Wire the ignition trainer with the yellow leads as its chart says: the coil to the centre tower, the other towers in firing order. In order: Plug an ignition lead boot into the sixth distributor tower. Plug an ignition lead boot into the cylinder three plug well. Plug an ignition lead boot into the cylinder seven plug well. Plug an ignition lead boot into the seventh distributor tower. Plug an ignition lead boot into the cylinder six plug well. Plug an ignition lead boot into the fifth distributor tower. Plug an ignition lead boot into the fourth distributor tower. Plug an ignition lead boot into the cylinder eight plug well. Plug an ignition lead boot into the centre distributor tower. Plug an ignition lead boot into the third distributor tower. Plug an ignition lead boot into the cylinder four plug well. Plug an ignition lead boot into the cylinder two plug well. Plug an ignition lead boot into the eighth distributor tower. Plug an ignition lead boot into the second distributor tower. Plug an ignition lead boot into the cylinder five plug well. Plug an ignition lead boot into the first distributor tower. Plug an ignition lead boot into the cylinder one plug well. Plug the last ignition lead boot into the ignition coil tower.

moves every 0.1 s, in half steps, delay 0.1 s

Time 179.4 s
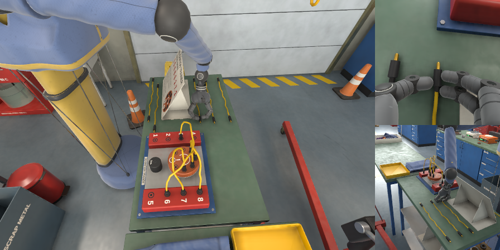C548 R521700439498592461400495493011t500481659i515515660m485515659e489548401

Rt500499500i500499500m500496501
Rt500505496i500495496m500496498
Rt500512492i500489493m500492495
R500492500t500518489i500486492m500488493
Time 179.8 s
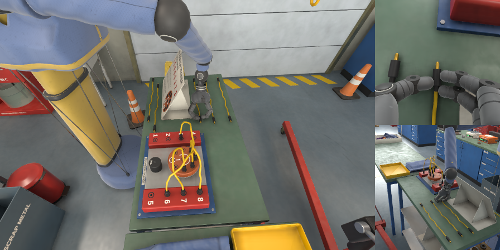C548 R521700439498592461400495493009t500482659i515514660m485513659e489548401

R501478497501502497500
R509456482508504494500t500517490
R517442464517506489500t500513492i500488494m500490495e489446409
R524442450523510484500t500514491i500486493m500489494e479434385
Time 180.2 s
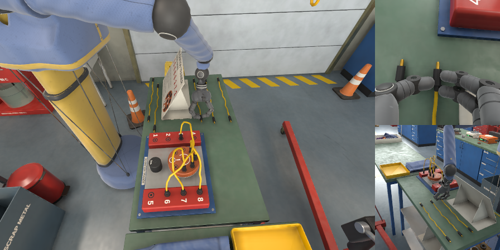C548 R522694436500593464400499495008t500483659i515514660m485513659e489544395

R524450445528512481500i500487494e466444369
R525454444532514479500t500515490i500486492m500488493e451458352
R522452451534514478500t500517489i500484491m500487492
R515444459533512476500t500518489m500486492
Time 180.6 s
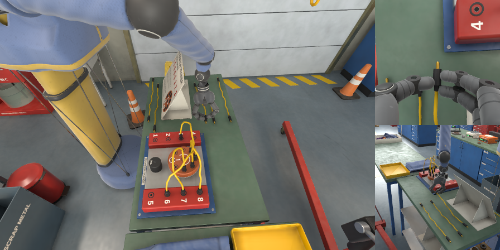C548 R528684424513598484401514506008t500483659i515514661m485513659e482531368

R507442465531512477500
R505442466534512478500
R500438466534512478500e405494369
R490432471533512476500
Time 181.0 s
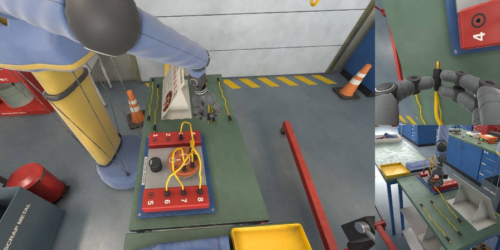C548 R531672416528596505406527520008t500483659i515514661m485513660e466526337

R484428477535514475500
R481430476535514475500
R473430478534512474500e375520393
R460428480534512474500e366522401
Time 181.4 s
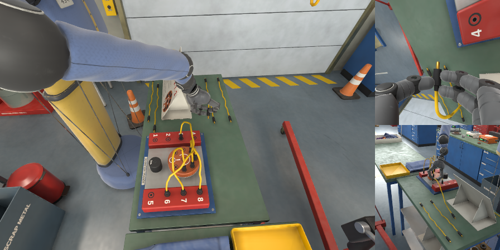C548 R528656411546586523414536537008t500483659i515514661m485513660e443526313

R454428481532512475500
R443434480532512475500
R426442479530512475500
R416448476529516474500e345544438
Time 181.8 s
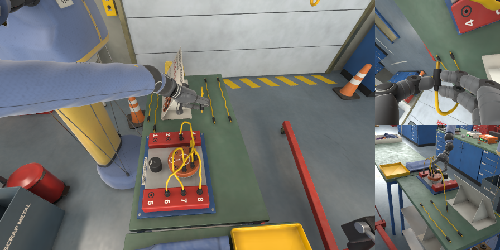C548 R517641407563569535426541553008t500483659i515514661m485513660e415531294

R400464468526520476500e341546449
R389482458522524477500e340552461
R396504446519532481500e363550474
R415524436516538487500e403542487
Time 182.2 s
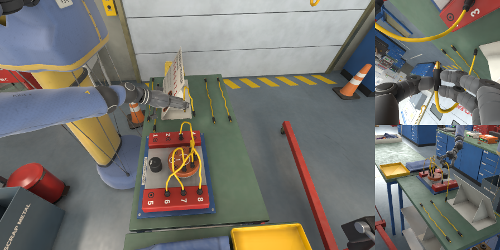C548 R495634398579551533443541571008t500483659i515514661m485513660e382540283

R439546421518546491500e442546496
R466560407521556493500
R493570398527564495500
R516572395535568493500
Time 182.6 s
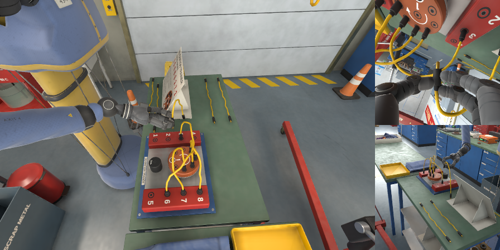C548 R485645379589545509476530592008t500483659i515514661m485513660e369550282

R528566407536564491500e553570524
R537562423535558489500e562568529
R535556446529546490500e555560528
R527550470516528492500e541546522
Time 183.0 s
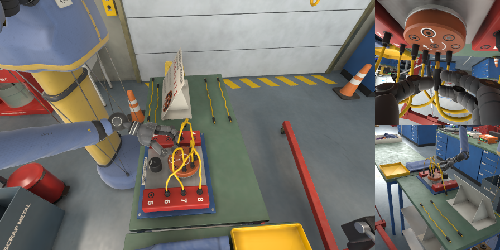C548 R492660358589541481519503598008t500483659i515514661m485513660e379564286

R520536485506514495500
R511520495m500486491
R504508500500502500500t500516489i500485492
Rt500513492i500488494m500489493
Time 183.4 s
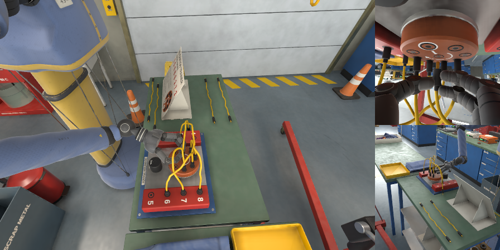C548 R496666354589539476528498596008t500483659i515514661m485513660e385572290

Rt500512492
R497498504t500514491i500487493m500488493
Rt500516490i500486492m500487492
Rt500515490
Rt500514491i500487493m500488492
R498502505499502498500t500515490i500486493
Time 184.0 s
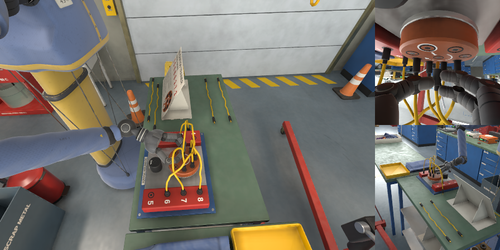C548 R496667355588540475528498596008t500483659i515514661m485513660e386572290

R498508505498502496500t500517489i500485492m500486491
R500512504498500496500t500514491i500488493m500489493
R500512504t500512492i500489494
R499508503
